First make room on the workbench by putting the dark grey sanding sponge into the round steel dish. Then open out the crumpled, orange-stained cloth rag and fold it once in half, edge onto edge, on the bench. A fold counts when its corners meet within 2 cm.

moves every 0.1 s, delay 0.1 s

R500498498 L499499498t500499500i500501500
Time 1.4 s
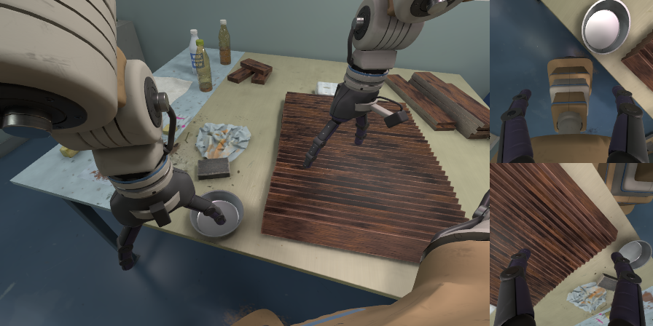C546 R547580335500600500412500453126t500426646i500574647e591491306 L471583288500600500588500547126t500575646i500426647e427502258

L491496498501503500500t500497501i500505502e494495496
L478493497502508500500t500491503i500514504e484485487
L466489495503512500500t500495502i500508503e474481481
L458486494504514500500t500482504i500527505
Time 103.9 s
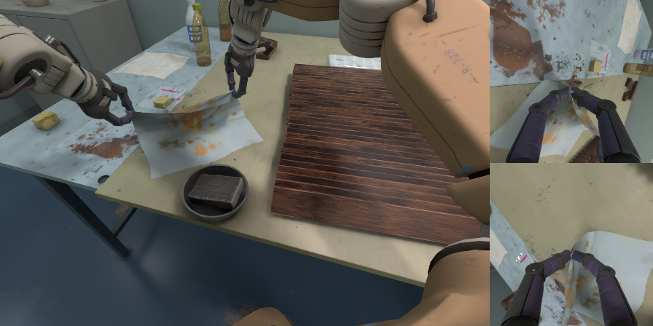C546 R491578396480591537543542420000t500493646i500507646e539514326 L427577368505576565508435576000t500505646i500493648e425523265

hold
hold
hold
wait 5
R503497494498501500500 L504495489499500501500
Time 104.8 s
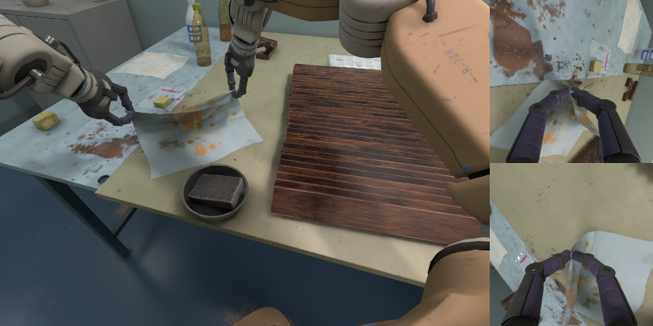C546 R491578396481591537543542420000t500493646i500507646e539514326 L427577368505576565508435576000t500505646i500493648e425523265

R506496490497501499500 L508492483497500501500
R508496488496501498500 L510490480495500501500
R509497487495501498500 L511492479494501501500
R509497485496501498500 L511495479494501501500
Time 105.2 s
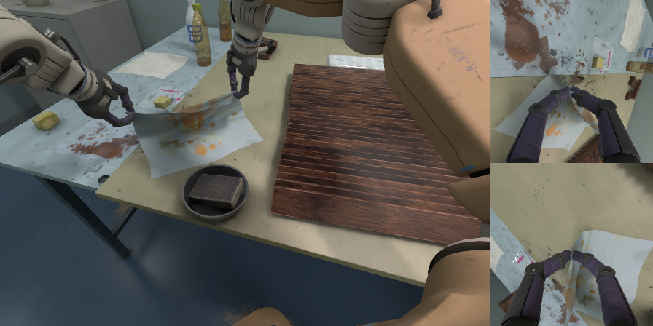C546 R493577394482593533543538418000t500493646i500507646e539513325 L430575363504579562510438578000t500505646i500493648e423518263

R511499484496500498500 L511498479494501501500
R512501483495500498500 L512501479493502502500
R511502482495501497500 L512504479493502502500
R511505482494501497500 L512508480494502501500
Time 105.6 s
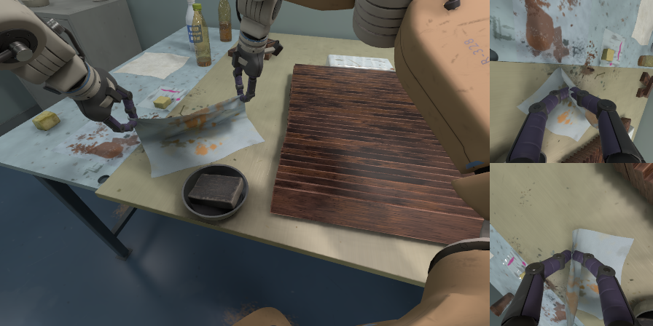C546 R498577388485595527543531415000t500493646i500507646e543510326 L435574355503584554513446583000t500505646i500493648e423513261

R510507483493501497500 L511510480494502501500
R510510484493501496500 L510513481494502501500
R509511485493500496500 L510514482494502501500
R508512486494500496500 L509515483494502501500e507502503
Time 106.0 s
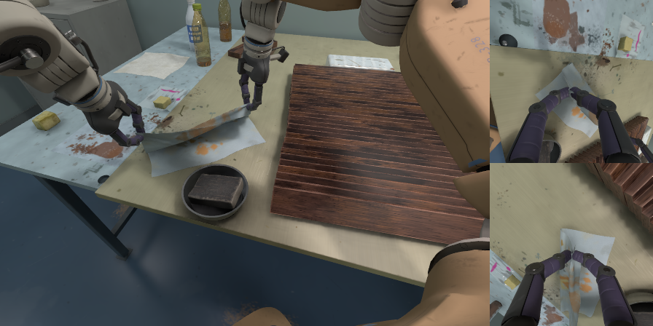C546 R502581381490598519543521412000t500493646i500507646e544511326 L440579347503588547516453587000t500505646i500493648e423511260

R507512488494500497500 L508515486494503501500
R506511490494500497500 L506514488495503501500
R504510491495500497500 L504513490497502501500
R503509492497500498500 L503513491498502501500
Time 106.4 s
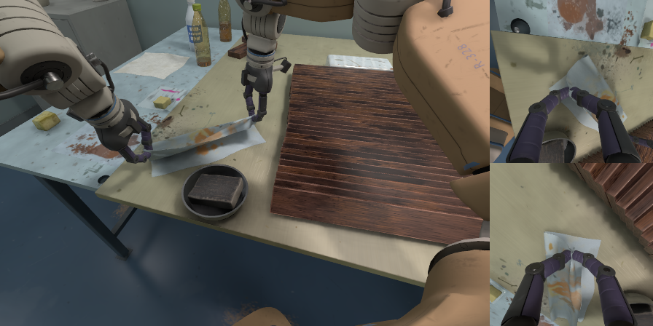C546 R505587376494599509544511411000t500493646i500507646e542513327 L443586341503592539521461590000t500505646i500493648e424512261

R503509493497500498500 L503512492498502501500
L502506495
R500500497
hold
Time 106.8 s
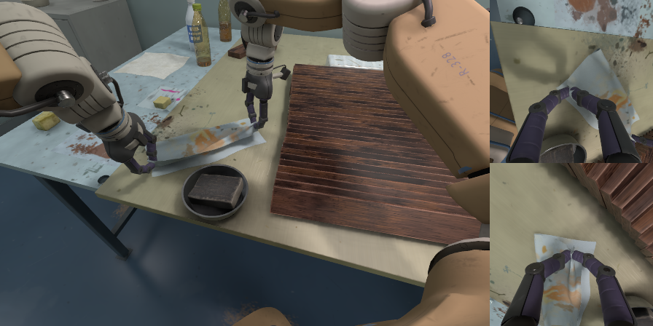C546 R506590374497600505544505410000t500493646i500507646e540515327 L445591339502593537523464590000t500505646i500493648e424514262

R501499497
hold
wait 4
L500499499
hold
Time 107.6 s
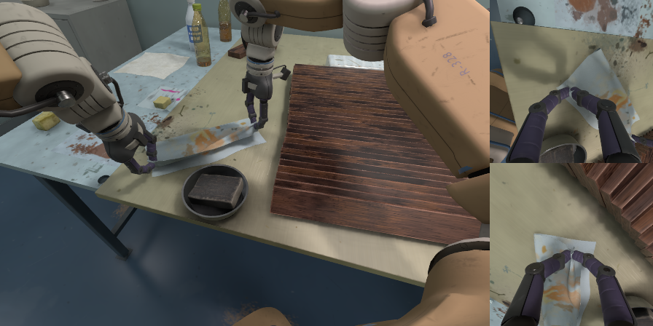C546 R506590374497600505544506410000t500493646i500507646e541515327 L445591339502593537523464590000t500505646i500493648e424514262

hold
hold
L499498498
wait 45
R499495502502501501500 L497491505502500499500
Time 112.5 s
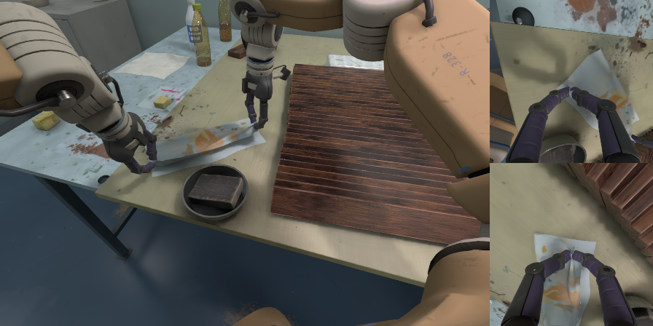C546 R506590374497600505544506410000t500493646i500507646e541515327 L445591339502593537523464590000t500505646i500493648e424514262

R497491506504501502500 L494482512505501498500
R495489509505501503500 L492478515507502498500
R495488510506501503500 L491477517507502498500
R495488509507501503500 L491477518508501498500
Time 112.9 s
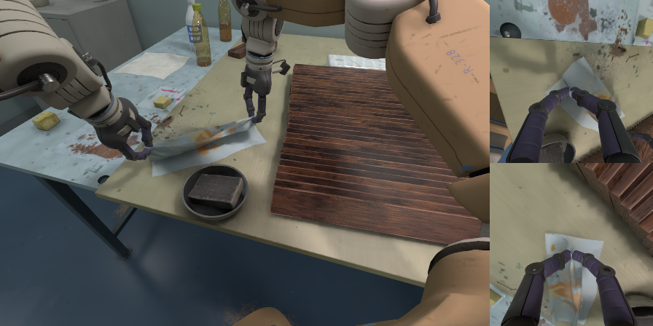C546 R505587379494599511543512410000t500493646i500507646e541514327 L442584345505590543524457587000t500505646i500493648e423513261

R496489509506501504500 L490477518509501498500
R496490509506501504500 L490478519509501498500
R496490508506501503500 L489480519509501498500
R496490508505501503500 L489485519509501499500
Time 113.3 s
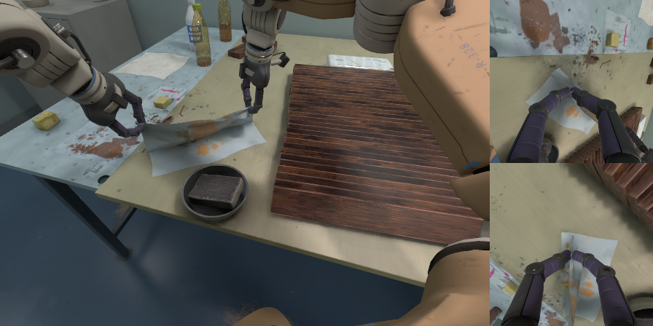C546 R502583384489597520540523411000t500493646i500507646e544513327 L438575355509584554524446581000t500505646i500493648e422512261

R495491508504501503500 L489491520509501499500
R497495507504502502500 L491499519509501499500
R498497505503502502500 L492506515507501500500
R500499500 L499505500502501500500
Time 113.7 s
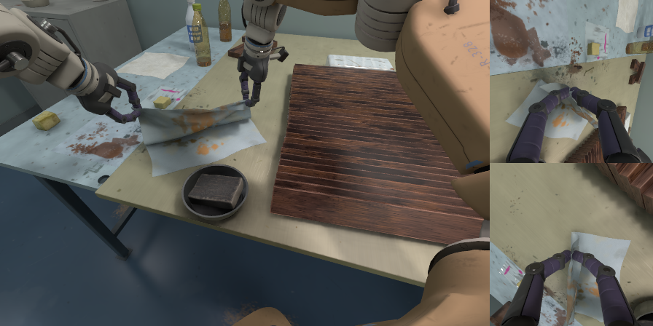C546 R501580388486596526537529412000t500493646i500507646e544512327 L434573364511577563524436573000t500505646i500493648e421516262

R502501496500500500500 L507502485497500501500
R504503492498500499500 L509504479494500501500
R505506489497500498500 L509508479493500501500
R505507489496500497500 L508511481494501501500
